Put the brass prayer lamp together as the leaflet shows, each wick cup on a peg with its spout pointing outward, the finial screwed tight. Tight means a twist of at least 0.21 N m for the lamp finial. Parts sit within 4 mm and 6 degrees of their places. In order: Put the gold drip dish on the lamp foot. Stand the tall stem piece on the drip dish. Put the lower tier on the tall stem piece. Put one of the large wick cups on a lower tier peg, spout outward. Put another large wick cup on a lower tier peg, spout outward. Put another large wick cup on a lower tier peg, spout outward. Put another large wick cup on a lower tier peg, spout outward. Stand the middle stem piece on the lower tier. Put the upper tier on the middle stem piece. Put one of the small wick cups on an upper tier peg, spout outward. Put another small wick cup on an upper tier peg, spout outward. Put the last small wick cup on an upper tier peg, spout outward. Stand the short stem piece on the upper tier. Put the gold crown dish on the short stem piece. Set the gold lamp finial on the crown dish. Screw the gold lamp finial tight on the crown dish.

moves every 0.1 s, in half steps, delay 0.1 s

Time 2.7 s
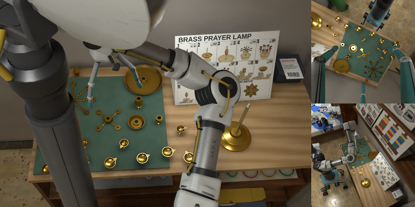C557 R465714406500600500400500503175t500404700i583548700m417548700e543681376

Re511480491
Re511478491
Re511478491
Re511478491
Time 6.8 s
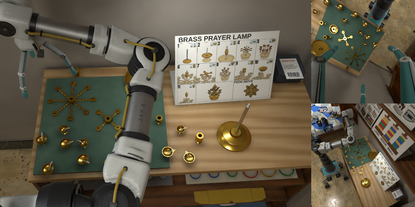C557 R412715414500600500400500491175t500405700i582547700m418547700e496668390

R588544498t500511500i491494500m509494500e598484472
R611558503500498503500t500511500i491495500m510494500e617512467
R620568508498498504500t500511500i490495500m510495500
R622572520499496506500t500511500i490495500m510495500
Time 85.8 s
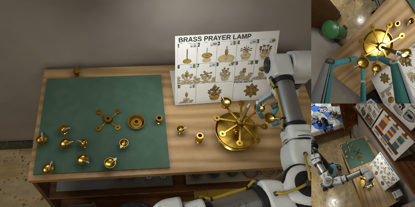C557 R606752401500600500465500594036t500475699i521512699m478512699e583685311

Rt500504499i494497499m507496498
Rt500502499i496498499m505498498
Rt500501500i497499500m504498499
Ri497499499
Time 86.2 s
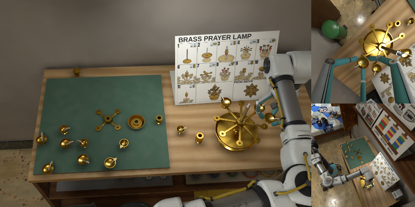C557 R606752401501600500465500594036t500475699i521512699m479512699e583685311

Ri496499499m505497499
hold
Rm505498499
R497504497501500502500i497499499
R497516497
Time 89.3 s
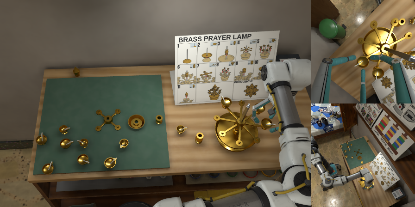C557 R606760401500600500464499593052t500467699i528516699m472516699e583686310

R468396480
R444402463
R416428447500502500500
R393462435498504501500
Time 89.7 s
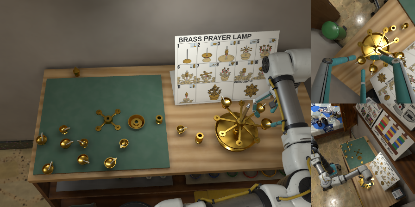C557 R601746398500600501464499593052t500467699i528516699m472516699e584684308

R376488433498508501500
R364506440498510501500
R359512450498512501500t500499500i501501500m499501500
R354516459498512501500
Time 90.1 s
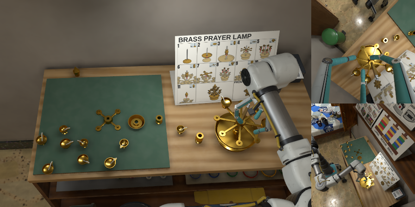C557 R582744389501600501468499595052t500467699i528516699m472516699e586682297

R353516465498514501500
R350518470500514503500
R349516476500514503500
R349516479500514503500
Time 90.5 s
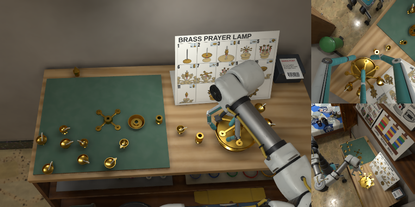C557 R559747383501600500475500597054t500466699i529517699m471517699e586681295

R348516481498514501500
R350516483498514501500
R349516486501512502500
R349516486501512502500e484512575
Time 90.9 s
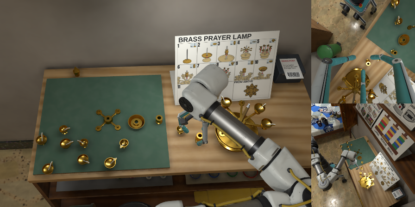C557 R536749381501600500483500599054t500466699i529517699m471517699e585683303

R349516486501514502500
R349516486500514503500
R349516486498514501500
R349516486498514501500
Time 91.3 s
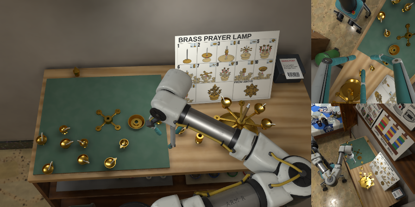C557 R512752379500600500490500600054t500466699i529517699m471517699e581686317

R349516486500514500500
R349516486501514502500e433524611
R348518484501512502500
R349518486501510502500
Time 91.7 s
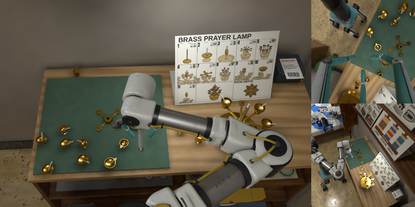C557 R489755377501600500498500600054t500466699i529517699m471517699e572690336

R349520486501508502500
R349524486
R352530486
R355540486e385536583
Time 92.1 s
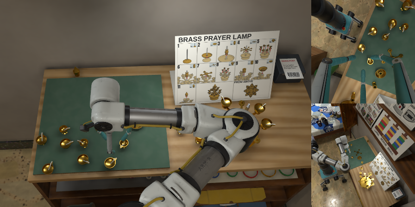C557 R465759375500600500502500600054t500466699i529517699m471517699e556695354

R363552487
R376568487
R399574490
R428574491
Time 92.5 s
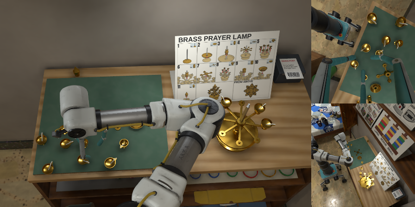C557 R444768373501600500502500600054t500466699i529517699m471517699e537701367

R455564493
R478548495
R491534495
R496520498
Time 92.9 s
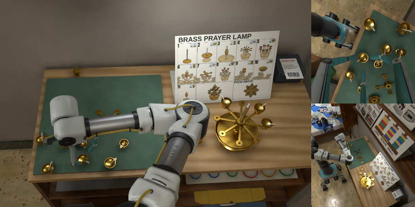C557 R437778373500600500502500600054t500466699i529517699m471517699e528709370

R497512497
hold
hold
hold
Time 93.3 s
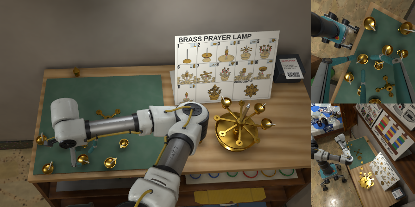C557 R437780373500600501502499600054t500466699i529517699m471517699e528710369

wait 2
R499512498
R499524498499498498500
R500538497
R499542498t500502500i498499500m502499500
R500538497500500500500t500505500i496498500m504498500
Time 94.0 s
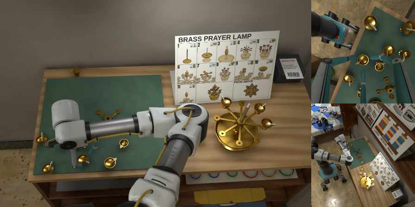C557 R437783373500600500501500600054t500466699i529517699m471517699e528712369

R499528498
R499514498t500505500i496498500m504498500
Rt500504500i496498500m504498500
Rt500504499i495497499m505497499
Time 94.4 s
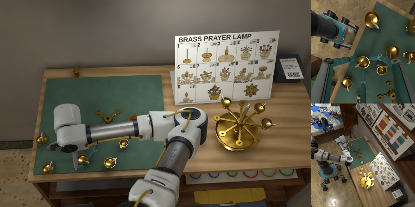C557 R437789373500600500501500600044t500472699i525515699m475515699e528715367

Rt500513497i484491496m516491496
Rt500502500i498499500m502498500
Rt500505499i494496498m506496498
R499492498t500508498i490494497m510494497
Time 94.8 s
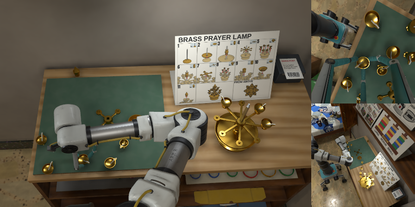C557 R437789373500600500501500600035t500476699i521513699m479512699e528715367

R499486498t500506499i493495498m507495498
R499472498t500504499i495497499m505497499e505480503
R497462497t500503499i496497499m504497499e505474506
R497456497t500502499i498498499m503498499
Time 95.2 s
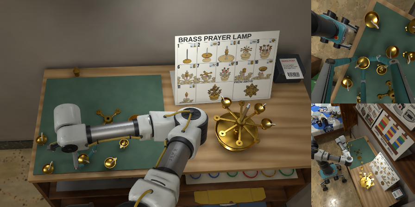C557 R437787373500600500501500600036t500476699i521512699m479512699e528714368

R497460497t500502500i498498500m502498500
R499472498i497498499m503498499
Rt500505499i494497499m505496499
Rt500504499i495497499m504497499
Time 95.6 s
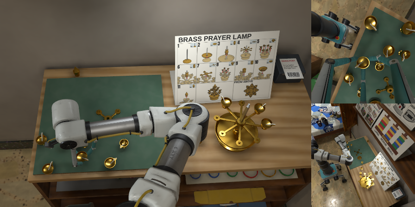C557 R437782372500600500501500600037t500475699i522512699m479512699e528711369

Rt500503499i497498499m502498499
Rt500501500i499499500
Ri500499500m501499500
hold
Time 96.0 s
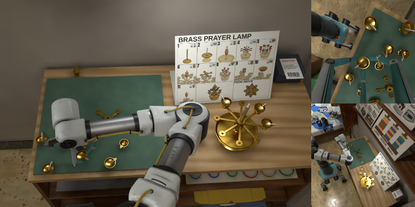C557 R437781373500600500501500600036t500475699i521513699m479512699e528710369

hold
R513494500
R534490501t500501500m500500499
R571484504i500500499
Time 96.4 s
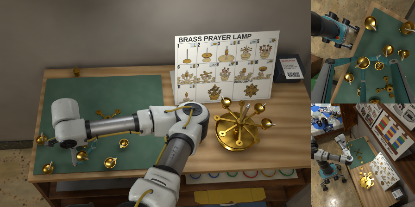C557 R437781373500600500501500600037t500475699i522513699m479512699e528710369

R602478508500504500500
R626472509500508500500i499499500m501499500
R638470509500510500500t500504499i495497499m505497499
R644468509500514500500t500506498i492495498m508495498e629452408
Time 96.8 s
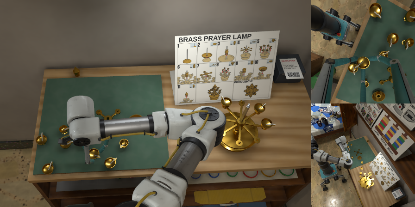C557 R451778374500600500503500600038t500475700i522513699m478513699e542707362

R644468509499514498500i494496498m506496498
R643468510499516498500t500504499i496497499m504497499
R643468510499516498500t500503499i497498499m503498499
R644468512502516499500i496498499
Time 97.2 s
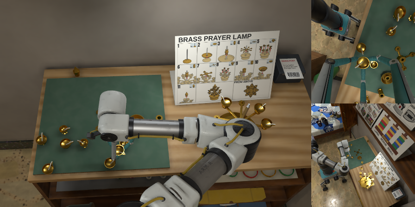C557 R474774376499600500510500599036t500476699i521512699m479512699e561700348

R644468509502516499500
R644468509500516497500t500504499i494497499m505496499
R646468508499518498500t500505499i493495498m507496498
R645468511499518498500
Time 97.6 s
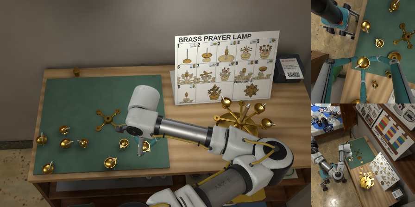C557 R497769378499600500519500598036t500476699i521513699m479512699e575694330

R645468511499518498500i494496498
R644466509500516497500m506497498
R644466509500516497500
R644468509502516499500t500504499i495497499m505497499
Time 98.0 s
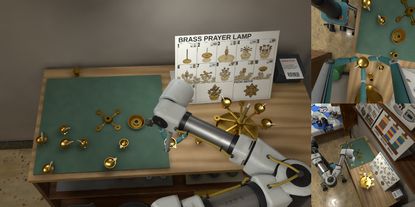C557 R520764380500600500528500596035t500476699i521512699m479512699e582688313

R644468509500516500500
R644468509500516500500
R644466509500516497500
R644468509500514497500
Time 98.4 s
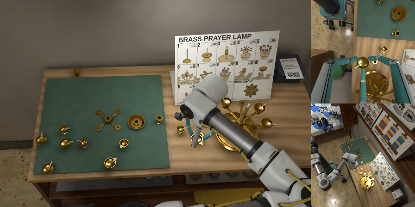C557 R543760382499600500537500593036t500476699i521512699m479512699e586684301

R645468511500512497500m504497499
R644468509
R644468509500506500500t500503500
R640468510i495497499
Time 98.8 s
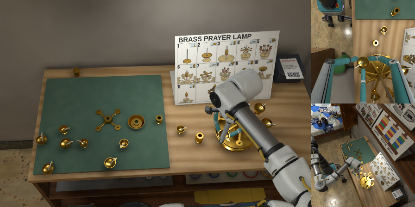C557 R566755384500600500543500590036t500476699i521512699m479512699e586682294

R633470508i496497499
R614478508t500503499i497498499m503498499
R592486505t500502499i498499499m502499499
R561498502t500501500i499499500m501500500
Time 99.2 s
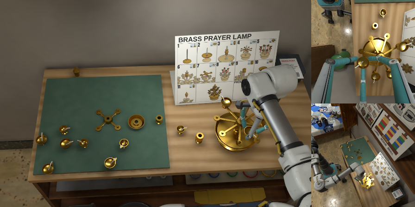C557 R588751386499600500544501590036t500475699i521512699m479512699e587681294

R538504500
R517508499t500504499i495496498m505497499
R507508499500500497500i494497498
Rt500504499i495497499m504497499
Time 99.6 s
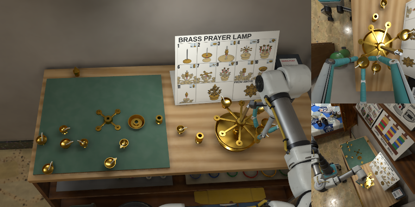C557 R596751387499600500544501590037t500475699i522512699m479513699e586681295

R499502498t500503500i497498500
hold
Ri497498499m503498500
Rt500502499i498498499m502499500
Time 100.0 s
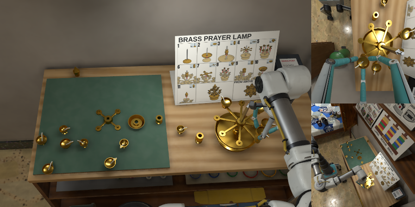C557 R597753387500600500544500590036t500475699i521513699m479512699e586681295

Ri498499499m501499500
Rt500501500i499499500
Rm501499500
Rt500501500i499499500
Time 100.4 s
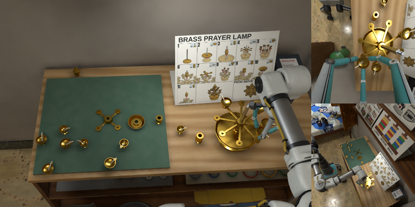C557 R597753387500600500544500590037t500475699i522513699m479513700e586681295

hold
R497502497t500501500m501499500
R497514497i499500500
R497526497
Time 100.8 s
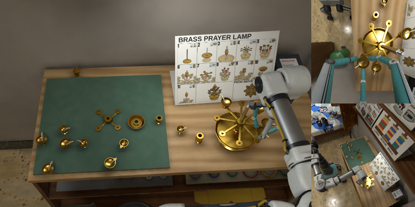C557 R597753387500600500544500590037t500475700i522513700m478513700e586681295

R496536498501502502500
R496536498m501500499
R496530498
R497522497
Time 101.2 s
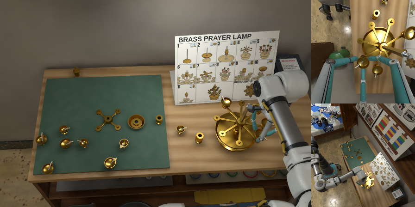C557 R597758387500600500545500589038t500475700i522513700m478513700e586682295

R497516497
R497512497m500499500
hold
hold
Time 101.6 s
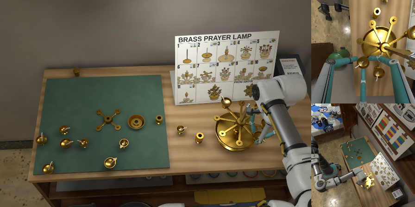C557 R597762387499600500545500589038t500475700i522513700m478513699e586682294

hold
Rm501500500
hold
hold
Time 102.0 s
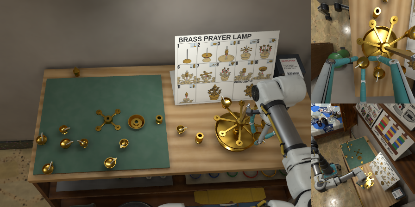C557 R597762387499600500545500589038t500475700i522513700m478513699e586682294

Rt500500499i500499500
R499496498t500499500i499500500m500499500
Ri501501500m499500500
Rt500498501i502501500m498501500
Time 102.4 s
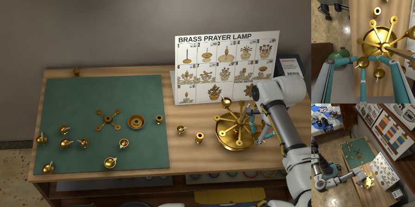C557 R597762387499600500545500589039t500474699i522513700m478513700e586682294

Rt500498500i503502500m497502500
Rt500495500i504502500m496503500
Rt500494500i505502500m495503500
hold
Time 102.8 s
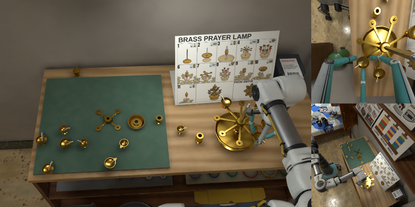C557 R597762387499600500545500589047t500470700i526516700m474515700e586682294

hold
hold
R497480497
R495462497
R484438493
